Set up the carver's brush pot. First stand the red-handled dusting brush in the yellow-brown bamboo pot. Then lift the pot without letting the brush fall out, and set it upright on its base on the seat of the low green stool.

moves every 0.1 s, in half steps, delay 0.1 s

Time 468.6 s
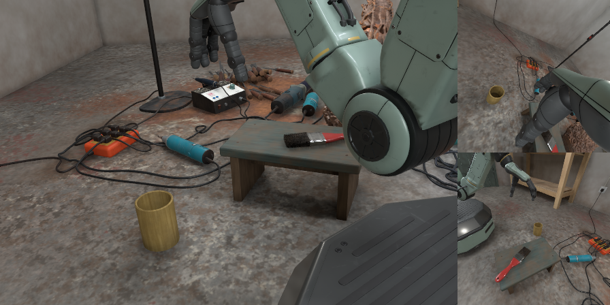C527 R491547435500600500443500582115t519487648i527625649m505626650r484626645e545548358

hold
Rm500498500
Ri497500500m500477498r500488501
Ri495500500m501448482r500451492
Ri493500499m502437455r502430465
Rm502456450r503443438
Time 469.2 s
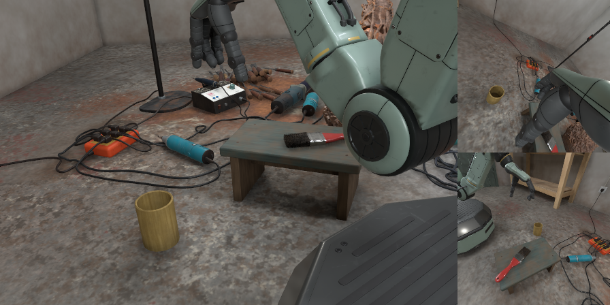C527 R491547435500600500443500582091t519487648i522623649m506571628r483574634e545548358

Rm502482466r503475446
hold
Rm500498492r500500492
Ri500501500m500500495
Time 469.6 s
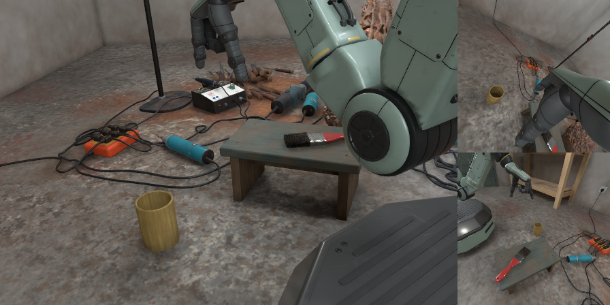C527 R491547435500600500443500582080t520487647i520621650m508552592r486549580e545548358

R509502507t500503501i500497500
R526506517t500507501i500493500m500500499
R543512527500504502500t500510501i500491500
R556516537498506504500t500511500i500491500
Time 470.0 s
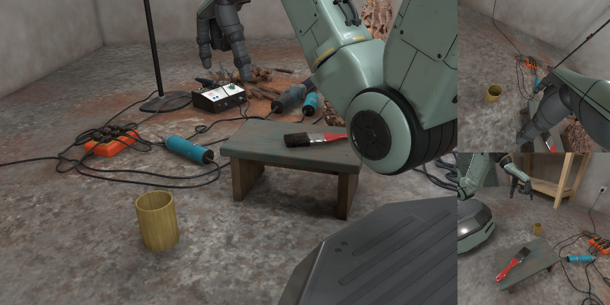C527 R497549438499600500444500583069t520494649i520613650m508553590r486549580e547549359

R566522542497508506500t500510500i500490500
R569524544499512508500t500510500i500490498
R571528545497514508500t500510500i500490492
R571532545497514510500t500510495i501490486
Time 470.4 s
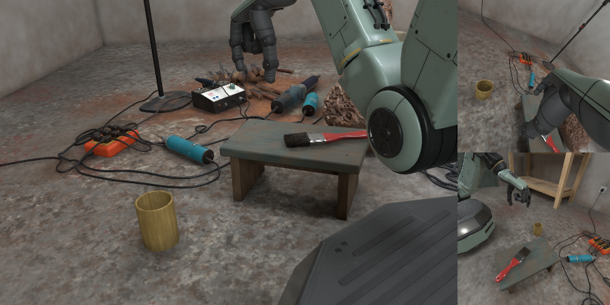C527 R512554448493600498451499587049t520507649i520599647m508552590r486549580e553549359

R569534544497516510500t501510488i502491484
R570534542497516508500t501509484i501497492
R568536542499516508500t501507486i501496495
R568538542499516510500t501505491
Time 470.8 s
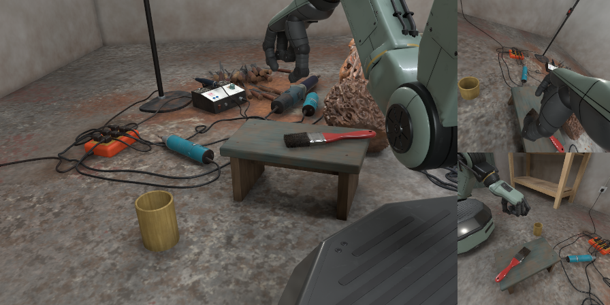C527 R527562457485599496462498592032t521521633i522591632m508552590r486549580e558549359

R568542542497516510500t500501500i500499500
R566542542497516508500t500505498i500496498m500500498r500500498
R564544540499516508500t500500498i500499499m501500500r500499500
R562548537499516510500t500501498m500500501r500500501
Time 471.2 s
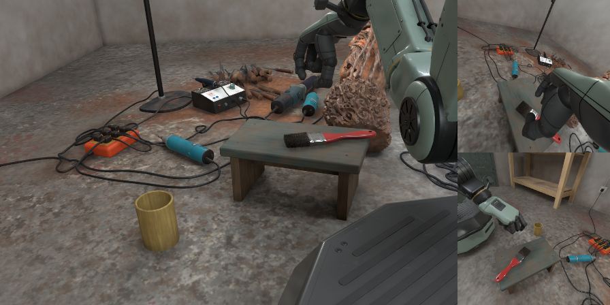C527 R542571467477597496473498596025t522525629i522586630m508552589r486548579e562549361

R560552537499516510500t501504499i501497499m500500499r500500499
R558554539497518510500t501500500i500500501m499500500r500501500
R556556537497518510500t501500500
R552560534497518510500i499502501m500500501r500500501
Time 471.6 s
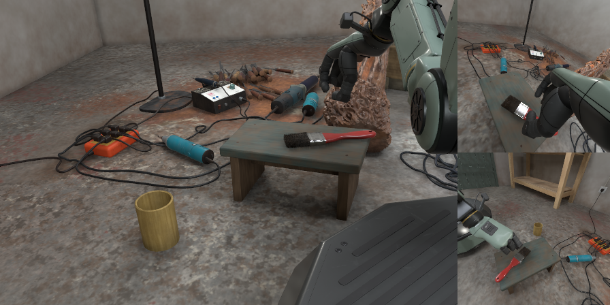C527 R554583475468595496486499599025t523525628i522586631m507552589r486549579e566548365

R547564530499516510500
R537568526499512506500
R526564521500508502500t499500500
R514556514
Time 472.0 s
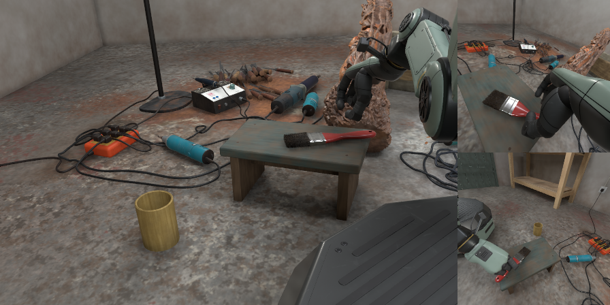C527 R563598481462593497495501600025t522525628i522587631m508552590r486549580e569546369

R503546506502502500500
R498532504
R498518502
hold
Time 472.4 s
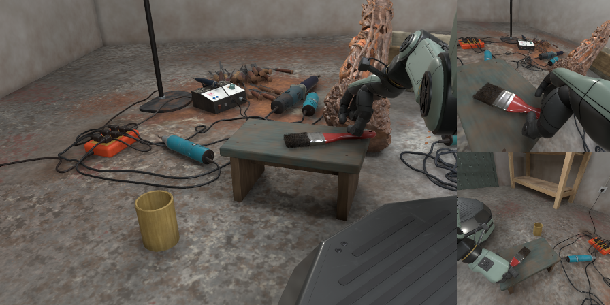C527 R563605482462592498496500600025t522525628i522587631m508552590r486549580e570545370

R498502500
hold
hold
R498502500
R498506500
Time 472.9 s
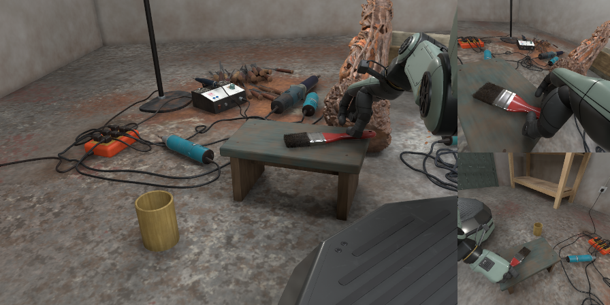C527 R563606482462593499496500600025t522525628i522587631m508552590r486549580e570545370

R498510498
R498510498
R498510498
R498510498
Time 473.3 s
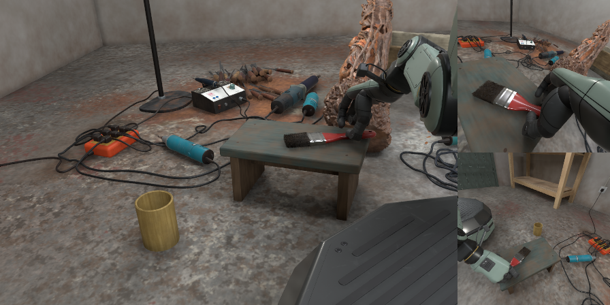C527 R563608482462593498496500600025t522525628i522587631m508552590r486549580e570546370

R498510498
R498510500
R500510500
R500510500
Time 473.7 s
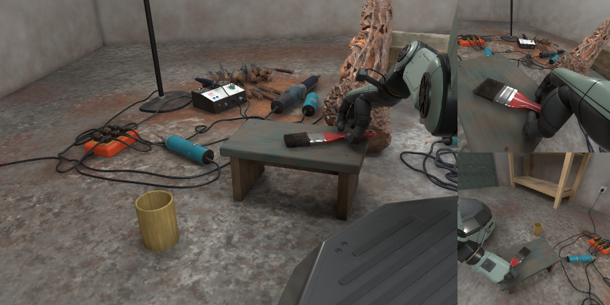C527 R562610481462593498496500600025t522525628i522587631m508552590r486549580e570545370

R500510500
R500510500
R500512500
R500500500i500501500
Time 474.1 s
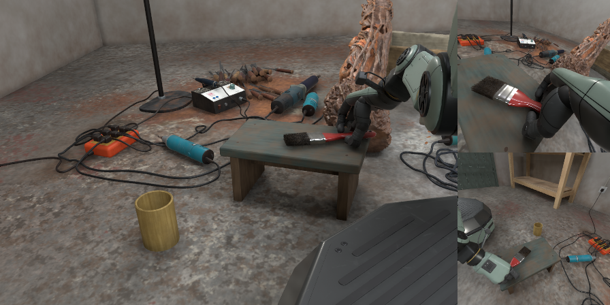C527 R563611482462593499495499600025t522525628i522586630m508552590r487548580e570545370

hold
hold
hold
hold
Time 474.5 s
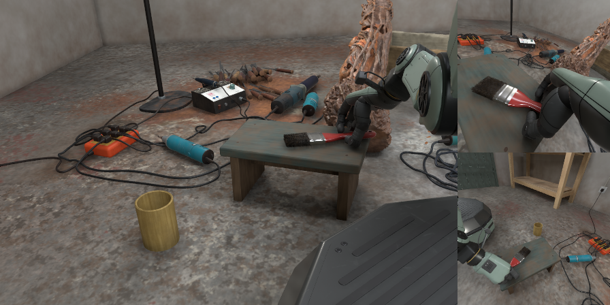C527 R563611482462593499496500600026t522525628i522587630m508552590r487548580e570545370

hold
R500500498t500503500i500498500
Rt500505500i500495500
hold
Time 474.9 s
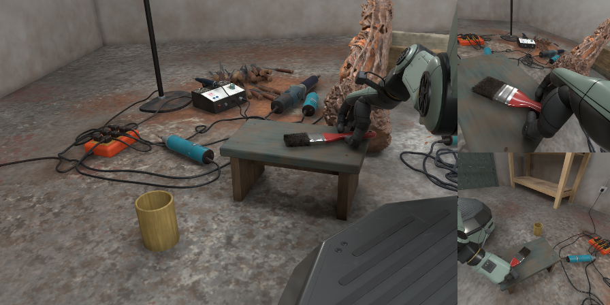C527 R563611481462593499496500600023t522527629i522586630m508552590r487548580e570545370

Rt500503500i500495500
Ri500495500
Rt500502500i500495500
Rt500502500i500495500
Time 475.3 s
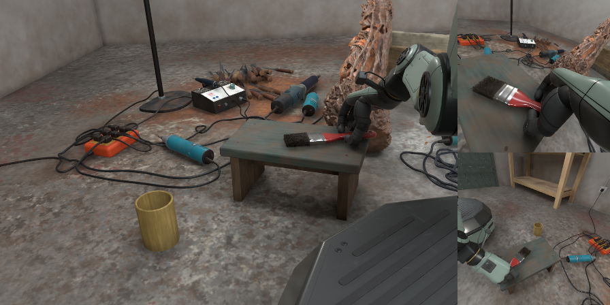C527 R563611481462593499496500600016t522531629i523580630m508552590r487548580e570545370

Rt500503500i500495500
Rt500499500i500495500
Ri500495500
Ri500495500
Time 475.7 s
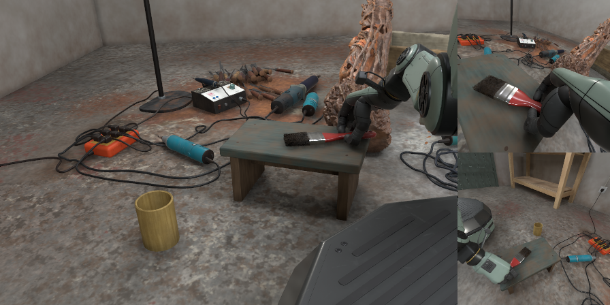C527 R563611481462593499496500600012t522532629i524574631m508552590r487548580e570545370

Ri500495500
Rt501504499i501497498m500500499r500500499
Rt501509497i501494496m500500496r500500496
Rt501512496i502492495
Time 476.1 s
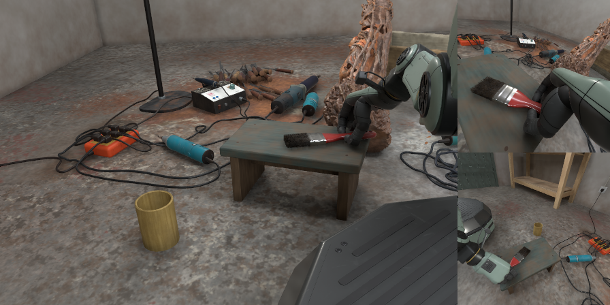C527 R563611481462593499496500600009t522533629i524570630m508552589r486549579e570545370

Ri502491495m500500496r500500496
Rt500511496i502487494m500500496r500500497
Rm500500496r500500497
Rm500500496r500501497
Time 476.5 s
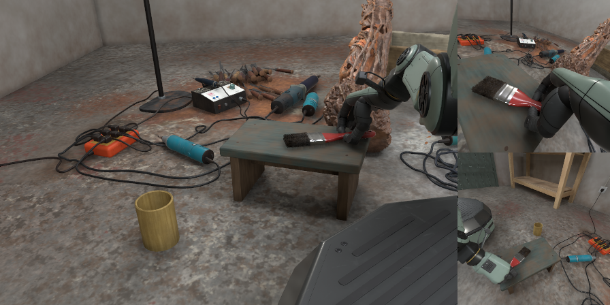C527 R563611481462593499496500600007t522536628i524571630m508553583r487549574e570545370

Rt501511495i503486493m500500496r500501497
Rm500500496r500501497
R498494500i503485492m500500497r500501497
R494478499t501512494m500501497
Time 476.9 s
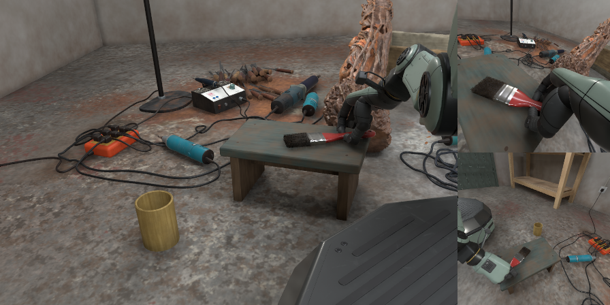C527 R563611481462593499496500600006t522536629i525571631m508553578r486550570e569546370

R486460496502496498500r500501498
R473448493509488495500i503484492m500501499r500501499
R461446491513482489500t502513494i503483491r500501499
R457454491516478488500
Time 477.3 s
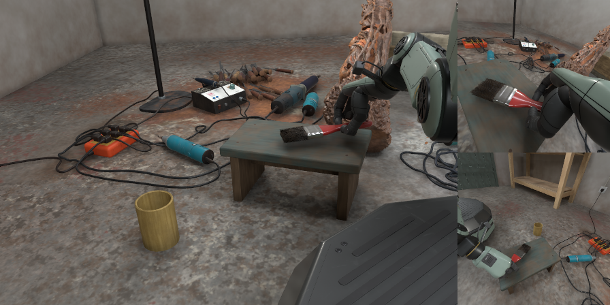C527 R557600480467594502488494599006t522536629i529570631m508554576r486551568e567547366

R455464489518476486500
R453468488520474486500t503514493
R451470488520472488500
R447472488520474488500
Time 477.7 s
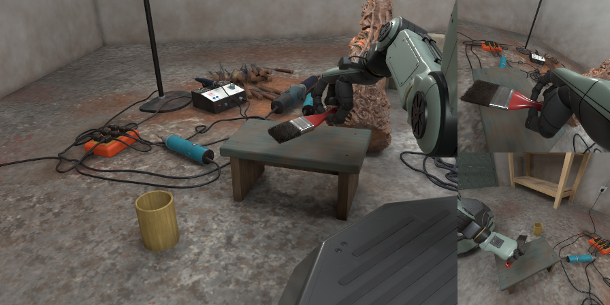C527 R548594478476597509470484594006t521537629i529570631m508554576r486552567e564549361

R445472488520474486500
R441474485520474486500
R439474485520474488500
R435478484520474488500
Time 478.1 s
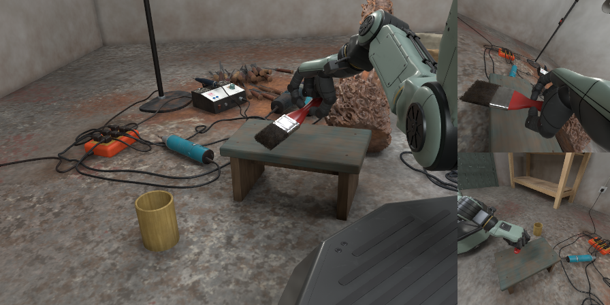C527 R536588476484597520450475583006t521537629i529570631m508554576r486552567e561550356

R433478484520474486500
R432478482520474486500t504514493
R430480482520474488500
R429482484520474488500
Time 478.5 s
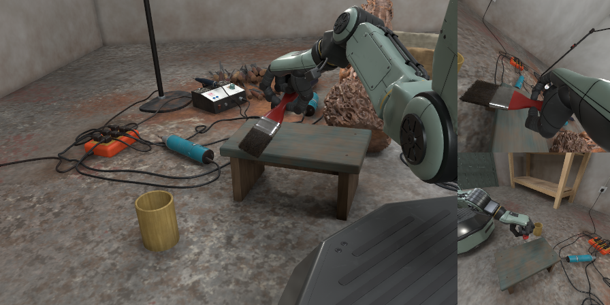C527 R521583473490594532432470567006t522537629i529570631m508554576r486552567e558551353

R427484483520474486500
R426486481520474486500
R426486481520474488500t505514493
R426488481520474488500
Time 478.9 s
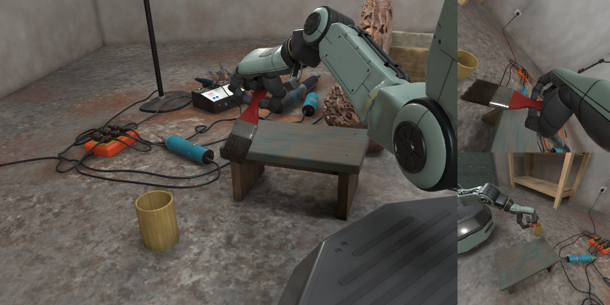C527 R505579470493589545417470547006t522537629i529570631m508554576r486552567e555551351

R424490481520474486500
R426492481520474486500
R428494481520474488500
R426496481520474488500
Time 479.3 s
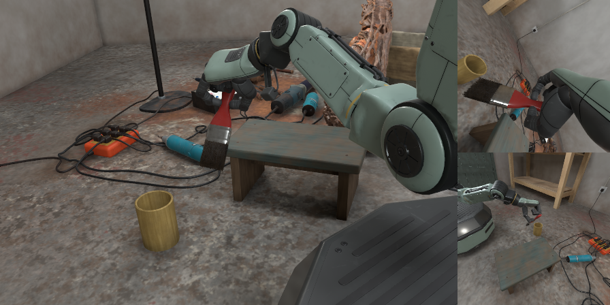C527 R488577466493582556407475525006t524536629i529570631m508554576r486552567e552551351

R425496483520474486500
R429498484520474486500
R432502482520474486500
R432504482520474486500
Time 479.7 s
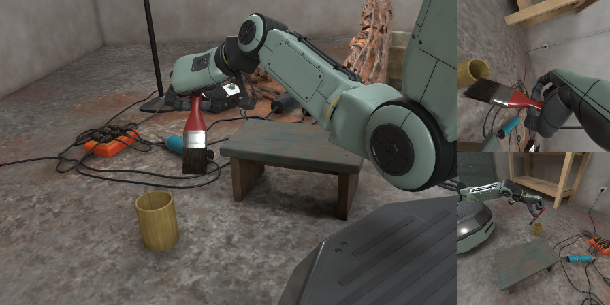C527 R472576463489574567401483502006t524536629i529570631m508554576r486552567e548550353

R431506484520474488500
R432510482518474488500
R433510484516478488500t504514493
R437510487511484491500
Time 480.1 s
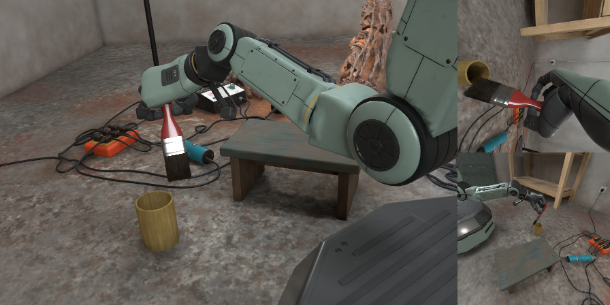C527 R456578460483565574402495482006t524536629i529570631m508554576r486552567e543549356

R445512488507488495500
R459510489504494498500
R475508493502498500500
R488502497
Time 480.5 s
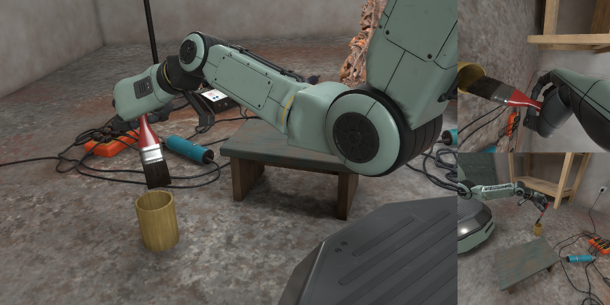C527 R445580457480561576403500475007t526536629i529570631m508554576r486552567e539548358

hold
Ri499483489
hold
R500506500t502514494i501485491
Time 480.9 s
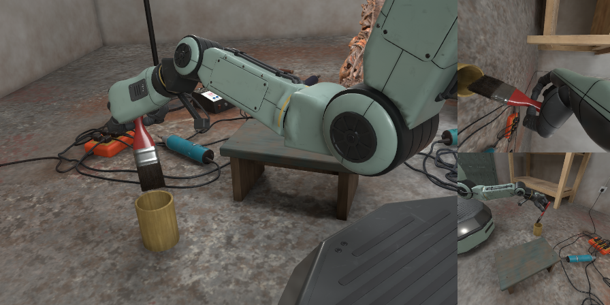C527 R444580457480561576403500475007t527536628i524570631m508554576r486552567e539547358

R498520502502500502500
R496536500503500506500
R501550492507502509500
R508558487509502509500
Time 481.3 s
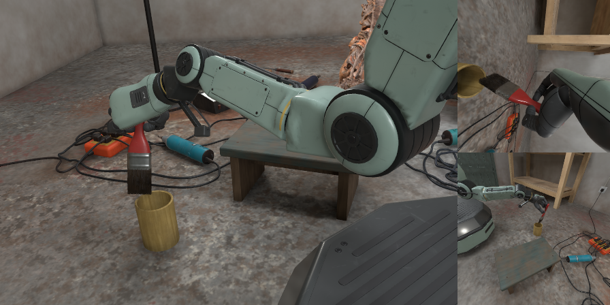C527 R443586457479559578403498475007t528536628i524570631m508554576r486552567e540548356

R508564487
R505570491t499512495i503485491
R503568492
R501558492
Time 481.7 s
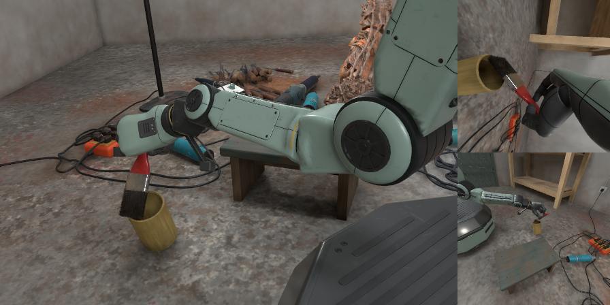C527 R445600455477556579403495476005t529538628i524570631m508554576r486552567e541549355

R501548494
R502538496
R502528496
R502518498t496511496
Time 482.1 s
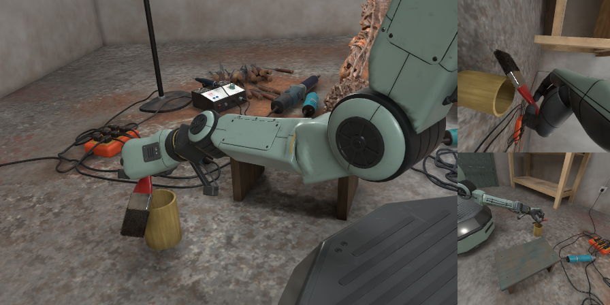C527 R445610454477556580403495476005t529538627i524570631m508554576r486552567e539548356

hold
hold
hold
R500488500
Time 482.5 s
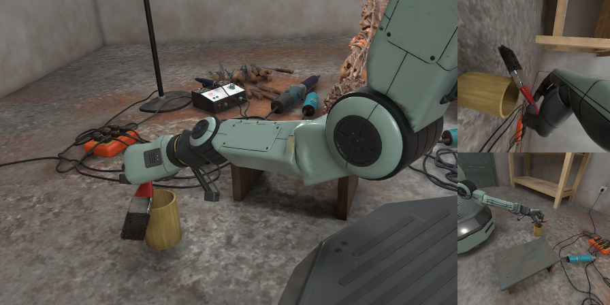C527 R445611454477556579403495476005t529538628i524570632m508554576r486552567e539548357

R500472500
R502454504t495511495i503484489
R503440508
R508428515504502498500
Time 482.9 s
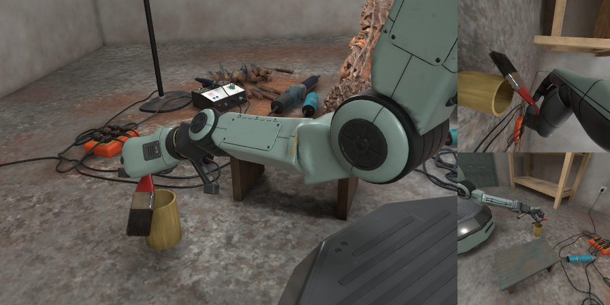C527 R445604454477556579403495476005t526538628i524569631m508554576r486552567e541549355

R512430518508506497500
R515444512513510493500t500510496i501493499
R516458504515514492500
R510472501515512494500t499498504i499504506m500499514r500497513
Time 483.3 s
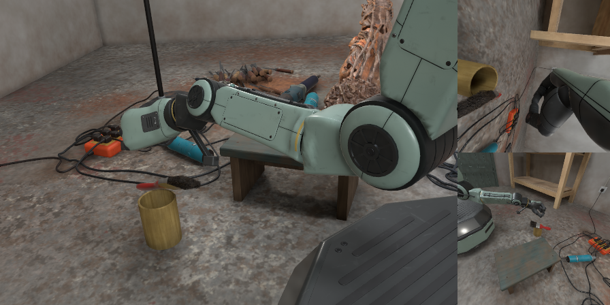C527 R449590457484551584402501481000t523545625i526559626m508554576r486552567e543550351

R504488500t499501503i499503504
Rt499503502
Rt500505501m500500503r500500502
Rt500505500
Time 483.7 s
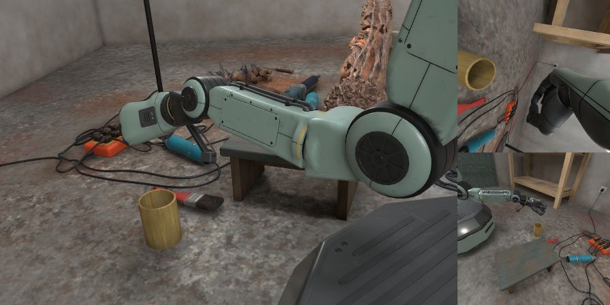C527 R450587457488547587401503485000t522546629i525563631m508553589r486548580e544550350

Rt501504498i501496498m500500497r500500497
Rt500502498i500497499m500499496r500500496
Rm500500496
Ri500499500m500500497r500500498
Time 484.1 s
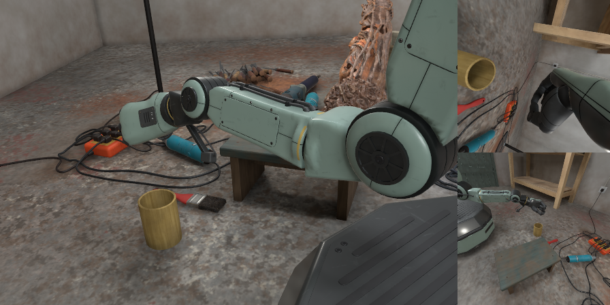C527 R450587457488547587401503485000t522547629i525562631m508552586r487548577e544550350

Rt501496505i498508509m500500499
Rt500480516i495529519m500500501r500500501
Rt499454520i494546518m500500503r500500502
Rt495450512i496549506r500500504
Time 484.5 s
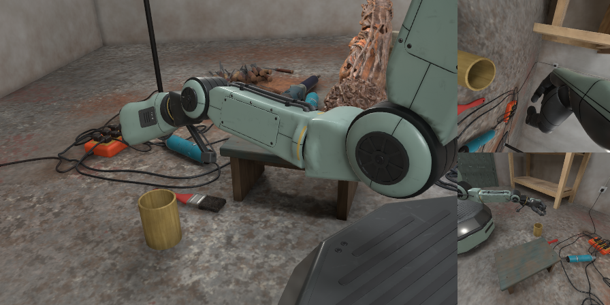C527 R450588457488547587401503485028t522525646i520593651m508552586r487548577e544550350

Rt500463502i500529499m500500504
Rt499483497i501514497
Rt500494498i501505498
hold
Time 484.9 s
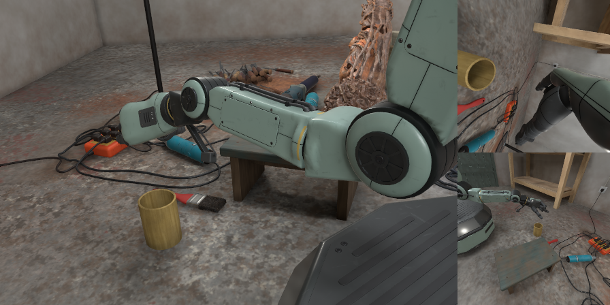C527 R450588457488547587401503485079t520488648i520621650m508552590r487548579e544550350

hold
hold
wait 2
R501498508495506505500t500508502i500499500
R500498516493512511500t500512502i500496500
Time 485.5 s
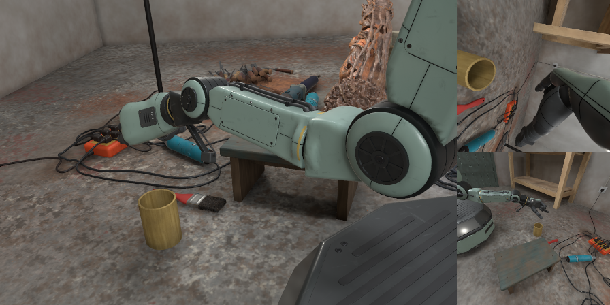C527 R450587459489549587401500488073t519491648i520616651m508552590r487548579e543550351

R500498518490516515500t500514501i500494499
R500500516488520519500t500511500i499495499
R498498514487522523500t500503499
R498500514487522523500t500503500i500500499
